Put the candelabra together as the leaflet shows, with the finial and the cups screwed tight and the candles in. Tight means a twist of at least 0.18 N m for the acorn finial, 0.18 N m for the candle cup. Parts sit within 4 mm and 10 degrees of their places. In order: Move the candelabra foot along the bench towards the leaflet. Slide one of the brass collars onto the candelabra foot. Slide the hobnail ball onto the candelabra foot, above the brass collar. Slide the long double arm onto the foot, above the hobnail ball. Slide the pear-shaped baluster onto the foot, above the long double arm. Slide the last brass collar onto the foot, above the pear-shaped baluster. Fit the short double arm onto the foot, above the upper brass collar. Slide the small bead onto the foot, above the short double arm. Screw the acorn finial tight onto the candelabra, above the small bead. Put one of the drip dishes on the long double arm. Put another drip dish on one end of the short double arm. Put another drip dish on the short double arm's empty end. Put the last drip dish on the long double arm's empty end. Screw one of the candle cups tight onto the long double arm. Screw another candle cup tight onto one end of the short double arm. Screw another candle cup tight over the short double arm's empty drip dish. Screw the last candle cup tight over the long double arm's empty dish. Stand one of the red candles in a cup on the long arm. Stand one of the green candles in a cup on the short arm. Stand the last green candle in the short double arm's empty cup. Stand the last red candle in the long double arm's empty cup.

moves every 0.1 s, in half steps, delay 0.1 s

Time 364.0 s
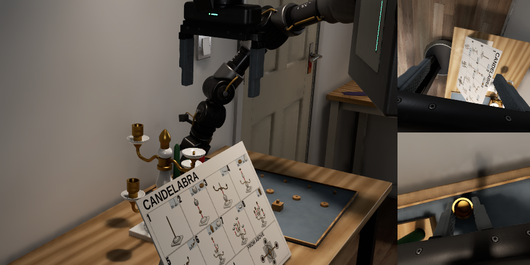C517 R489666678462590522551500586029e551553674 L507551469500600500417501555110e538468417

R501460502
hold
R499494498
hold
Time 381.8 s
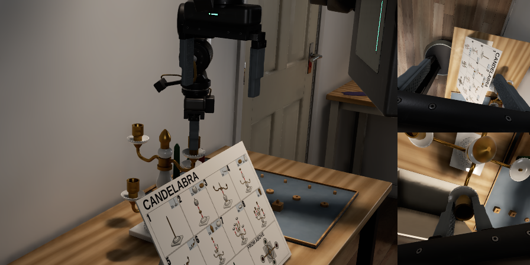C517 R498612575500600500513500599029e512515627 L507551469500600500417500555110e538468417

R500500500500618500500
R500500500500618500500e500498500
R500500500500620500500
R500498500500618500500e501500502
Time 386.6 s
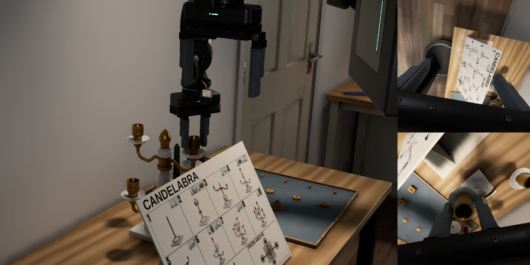C517 R498612575500600500418500443039e512503621 L507551469500600500417500555110e538468417

R500500500500408500500
R502500499500448500500
hold
hold
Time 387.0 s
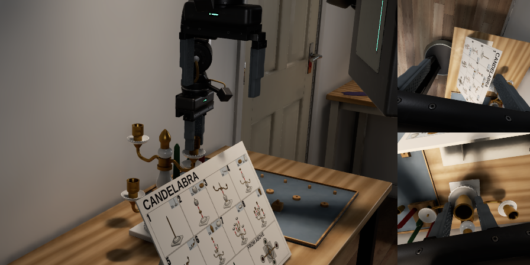C517 R498612575500600500458500409039e512501619 L507551469500600500417500555110e538468417

R500500500500502500479
hold
R500500500
hold
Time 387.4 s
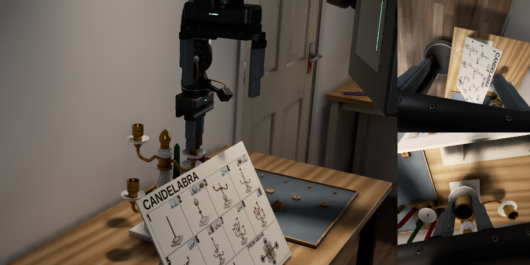C517 R498612575500600500457500410029e512501619 L507551469500600500417500555110e538468417

hold
hold
R500500500500524500500
R500500500500566500500
R500500500500602500500
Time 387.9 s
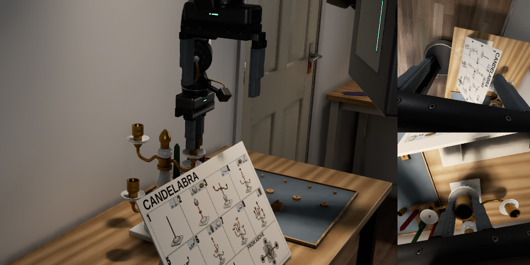C517 R498612575500600500448500415029e512501619 L507551469500600500417500555110e538468417

R500500500500616500500
R500500500500616500500
R500500500500618500500
R501500502500618500500
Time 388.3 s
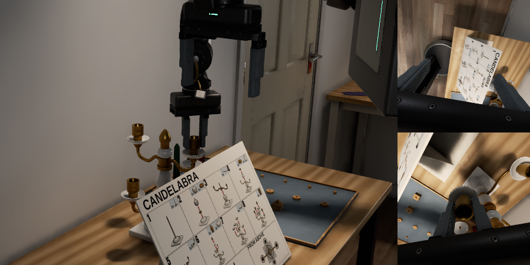C517 R498612575500600500403500476029e512505622 L507551469500600500417500555110e538468417

R500500500500618500500
R500500500500618500500e500518514
R500500500500618500500
R502500499500616500500
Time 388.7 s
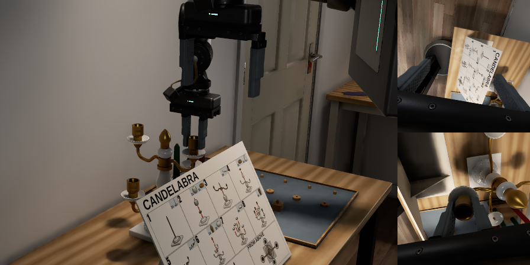C517 R498612575500600500416500555029e512510625 L507551469500600500417500555110e538468417

R502500499500616500500e501518512
R502500499500620500500
R502500499500618500500
R502500499500618500500e501520509
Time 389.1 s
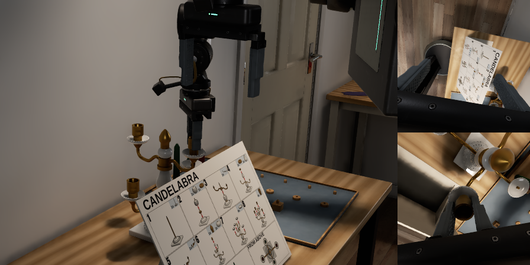C517 R498612575500600500482500598029e512514627 L507551469500600500417501555110e538468417

R502500499500618500500
R502500499500618500500
R502500499500618500500e500506507
R502500499500616500500e499490498
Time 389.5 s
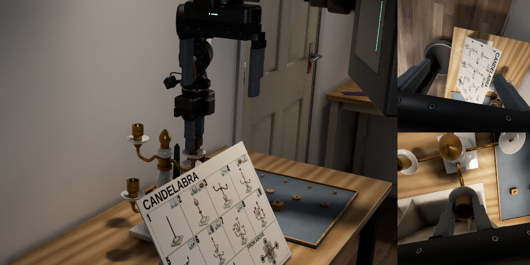C517 R498612575500600500559500581029e512518628 L507551469500600500417500555110e538468417

R502500499500618500500
R502500499500618500500e500500500 Le498498501
R502500499500618500500e500496500
R502500499500616500500
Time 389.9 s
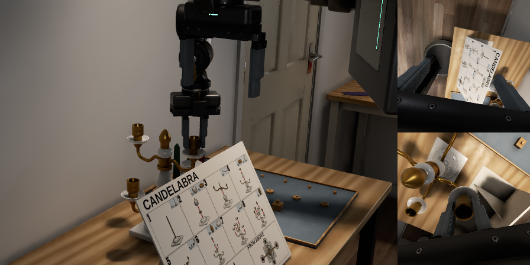C517 R498612575500600500599500513029e512518629 L507551469500600499417501555110e538467417

R502500499500618500500e501508504
R502498499500618500500e500496500
R502498499500618500500e500494500
R502498499500616500500
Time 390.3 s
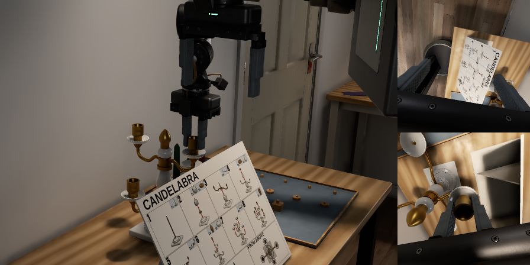C517 R498612575500600500578500437029e512518629 L507551469500600500417501555110e538468417

R502498499500616500500
R502498499500592500500
R502498499500550500500
R502498499500516500500
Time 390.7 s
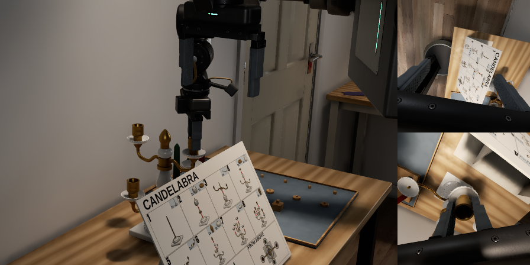C517 R498612575500600500519500402029e513520629 L507551469500600500417500555110e539468418

hold
hold
R502498499500500500514
R502498499500500500511
hold
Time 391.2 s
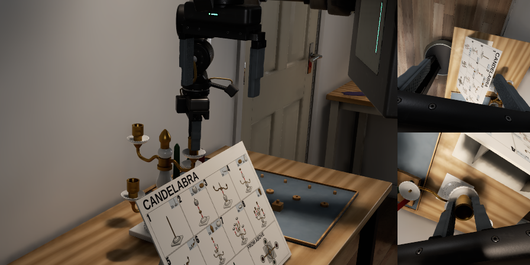C517 R498612575500600500516500401029e513521630 L507551469500600500417501555110e539468418

hold
R500500500500492500500e499490496
R498502501500454500500
R498500501500414500500
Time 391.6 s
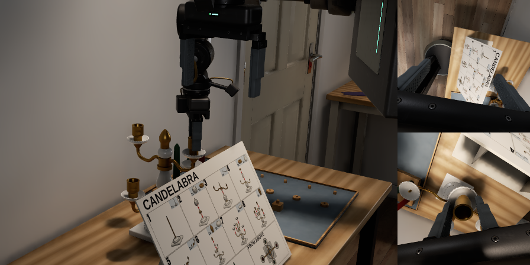C517 R498612575500600500518500402040e513520629 L507551469500600500417500555110e538468418

R501500502500390500500
R500498500500384500500e498478494
R500500500500382500500
R500500500500382500500
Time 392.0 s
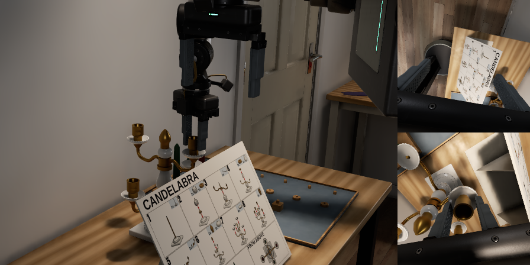C517 R498612575500600500575500434040e512517628 L507551469500600500417501555110e538467417

R500500500500382500500e499478491
R501500502501384502500
R500500500500384500500
R500500500500382500500
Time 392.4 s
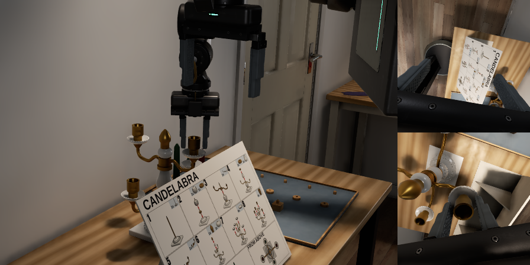C517 R498612575500600500600500509040e512513626 L507551469500600500417501555110e538467417

R501500502500382500500e501474490
R500500500500384500500
R500498500500384500500
R499498498500382500500
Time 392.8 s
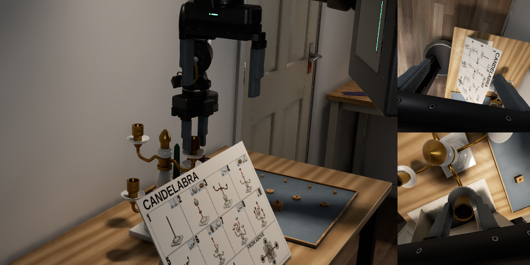C517 R498612575500600500562500579040e512509624 L507551469500600500417500555110e538468417

R500500500500384500500e501476490
R501500502500382500500
R501498502500382500500
R501500502500382500500e501494502
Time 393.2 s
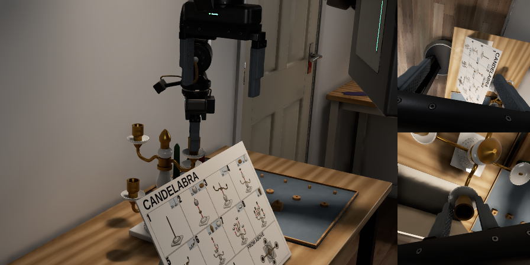C517 R498612575500600500485500599040e512504621 L507551469500600500417500555110e538468417

R500498500500384500500
R500500500500384500500e499504503
R499500498500382500500
R498502501500384500500e499504503
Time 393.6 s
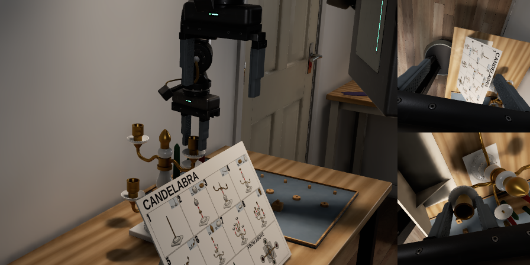C517 R498612575500600500418500557040e512503621 L507551469500600500417500555110e538468417

R498500501500382500500e500508507
R501500502500384500500
R500498500499382498500e501498502
R500498500500384500500e501496502
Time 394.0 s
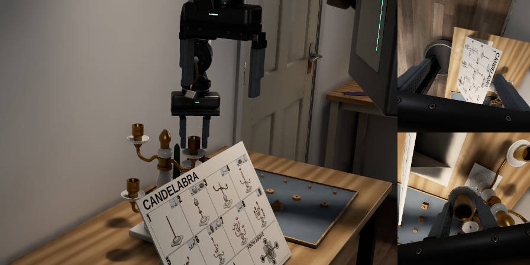C517 R498612575500600500402500480040e512504621 L507551469500600500417500555110e538468417

R500498500500382500500
R500500500500390500500
R500500500500426500500
hold
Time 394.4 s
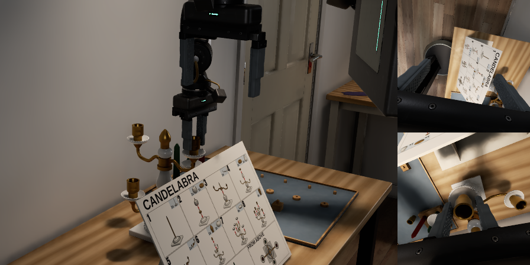C517 R498612575500600500446500416040e512502620 L507551469500600500417500555110e538468417

hold
R501500502500500500478
hold
hold
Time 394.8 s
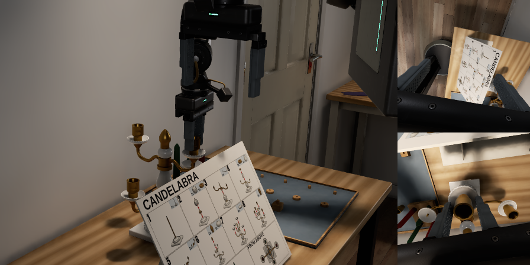C517 R498612575500600500457500410040e512502620 L507551469500600500417500555110e538468417

hold
R500500500502508499500
R500500500502546499500
R500500500500588500500
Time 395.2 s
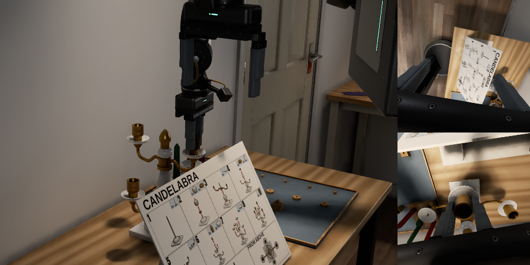C517 R498612575500600500456500410028e512502620 L507551469500600500417500555110e538468417

R502500499500612500500
R502500499500616500500
R502500499500616500500
R501500497500616500500e499516510
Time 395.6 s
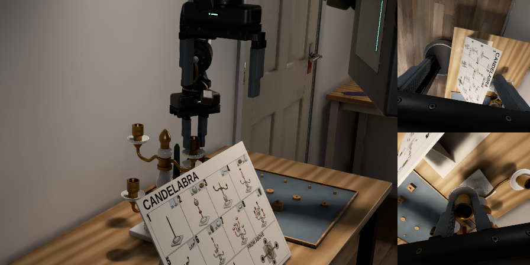C517 R498612575500600500409500458028e512506623 L507551469500600500417501555110e538468417

R501500497498618501500
R501502497498618501500
R501500497498618501500
R499500498500616500500
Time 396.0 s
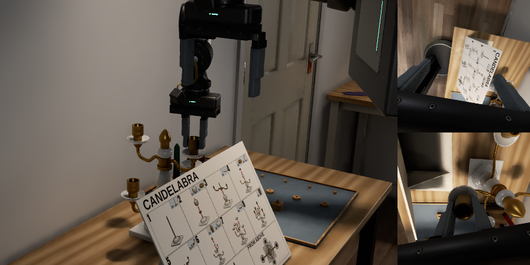C517 R498612575500600500407500537028e512510625 L507551469500600500417500555110e538468417

R499502498500618500500e500518507
R499502498500618500500
R499502498500618500500
R499502498500618500500
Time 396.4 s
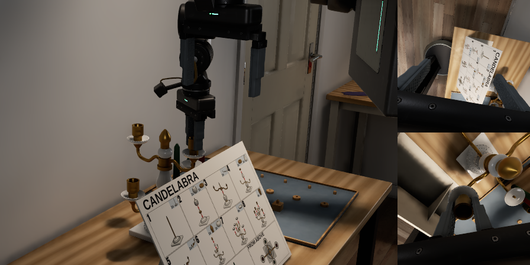C517 R498612575500600500463500593028e512514627 L507551469500600500417500555110e538468417

R499502498500618500500
R499502498500618500500e500518507
R497502499500618500500e499496503
R498502501500618500500
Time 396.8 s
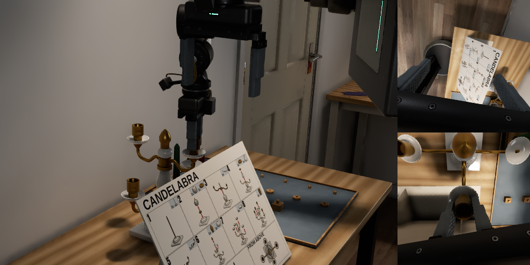C517 R498612575500600500542500591028e512519628 L507551469500600500417500555110e538468417

R498500501500620500500e501500502
R500500500500618500500e500496500
R500500500500618500500e499490496
R500500500500616500500
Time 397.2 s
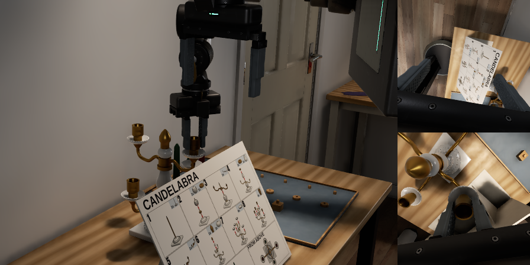C517 R498612575500600500595500532028e512518628 L507551469500600500417500555110e538467417

R500500500500616500500e500500500
R501500502500618500500e502496499
R501500502500618500500
R501500502500618500500
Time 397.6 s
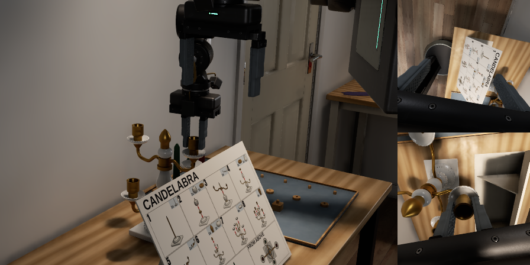C517 R498612575500600500589500454028e512517628 L507551469500600500417500555110e538467417

R501500502500618500500e500504500 Le501498502
R501500502500612500500e501494494
R501500502500572500500
R501500502500532500500
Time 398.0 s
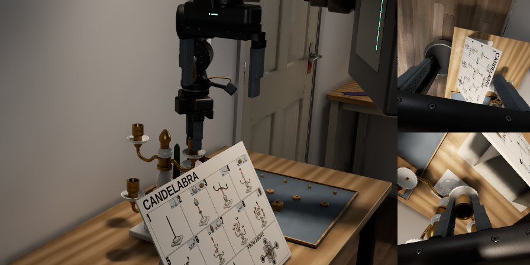C517 R498612575500600500529500404028e512518629 L507551469500600500417500555110e538467418

hold
hold
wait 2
R503500501500500500515
R503500501500500500511
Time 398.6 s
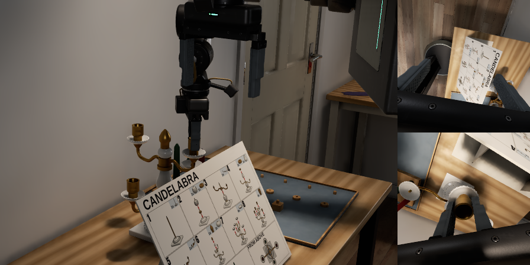C517 R498612575500600500515500401028e512519629 L507551469500600500417500555110e538467417

hold
R500500500
hold
hold
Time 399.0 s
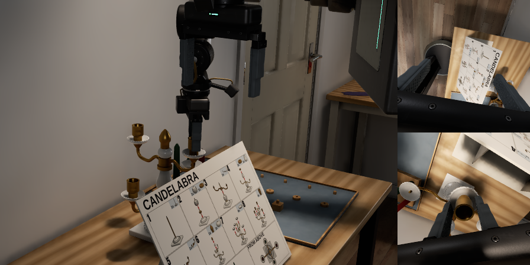C517 R498612575500600500515500401039e512519629 L507551469500600500417500555110e538467417

R500500500500474500500
R500500500500432500500e499486496
R500498500500398500500
R502498499500384500500
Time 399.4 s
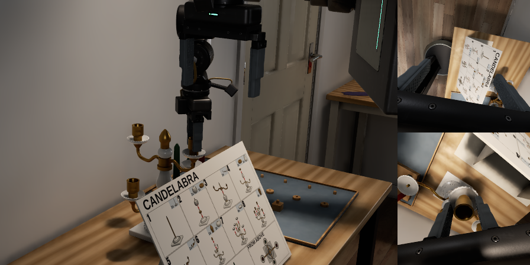C517 R498612575500600500535500406039e512518628 L507551469500600500417500555110e538467417

R502498499500382500500e498474487
R502502499500382500500
R500500500500382500500
R500500500500380500500
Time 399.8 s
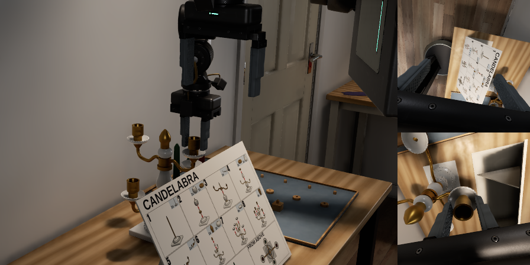C517 R498612575500600500591500459039e512513626 L507551469500600500417500555110e538467418

R500500500500382500500e499476488
R500498500500382500500
R500498500500382500500
R500498500500384500500
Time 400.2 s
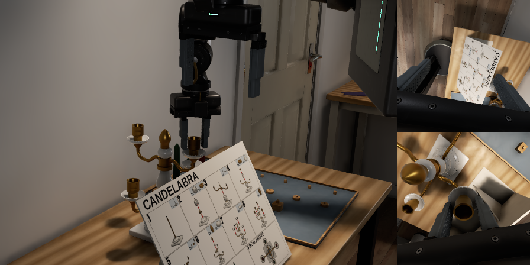C517 R498612575500600500592500540039e512509624 L507551469500600500417501555110e538468418

R500500500500382500500e500476486
R501500502500382500500
R500498500498382501500
R500498500498382501500e501496502
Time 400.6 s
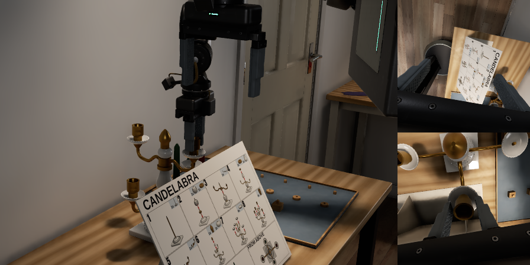C517 R498612575500600500535500594039e512505622 L507551469500600500417500555110e538467418

R500498500500384500500
R501500502500384500500e500500500
R500500500500382500500e500500500
R500500500500382500500
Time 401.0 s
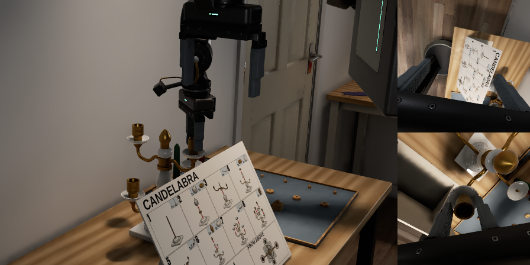C517 R498612575500600500456500590039e512503621 L507551469500600500417500555110e538467418

R500500500500406500500
R500500500500450500500
R500500500500484500500
hold
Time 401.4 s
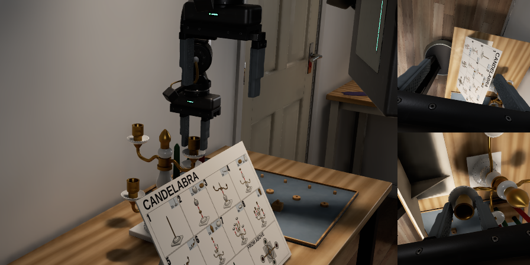C517 R498612575500600500411500546039e512503620 L507551469500600500417500555110e538467418

R500500500500500500478
hold
hold
hold
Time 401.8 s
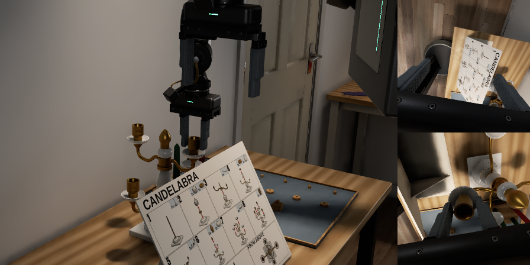C517 R498612575500600500411500546037e512503620 L507551469500600500417500555110e538467418

hold
hold
R503500501500524500500
R502500499500566500500
